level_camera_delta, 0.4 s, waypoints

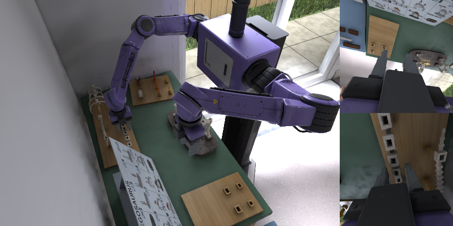R -262 949 776, 1 100 0, -93 1 -36, 40. L 34 672 471, 0 100 0, -46 0 89, 40. Base. Camera 1822, -3 74 68, 100 4 0

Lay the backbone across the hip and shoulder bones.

R500509500500500500500 L500500500500500500500 B500500500
